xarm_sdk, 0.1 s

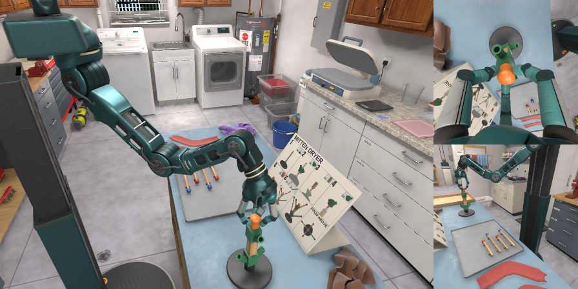R 394 -470 249, 0 0 -100, -36 93 0, 28, tips 0 -21 152, 20 11 152, -20 11 152. Base. Camera 7 -872 834, 45 73 -52, 85 -52 1
arm.set_servo_cartesian([393.7, -469.6, 249.0, 179.9, 0.0, -158.8])
arm.set_gripper_position(159)
arm.move_thumb(0.0, -21.1, 151.9)
arm.move_index(19.6, 11.3, 151.7)
arm.move_middle(-19.7, 11.4, 151.7)
base.move(0.0, 0.0, 0.0)

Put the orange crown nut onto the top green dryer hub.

arm.set_servo_cartesian([393.7, -469.8, 246.7, 179.9, 0.0, -158.9])
arm.set_gripper_position(73)
arm.move_thumb(0.0, -7.1, 145.6)
arm.move_index(2.6, 1.3, 142.7)
arm.move_middle(-2.7, 0.4, 142.7)
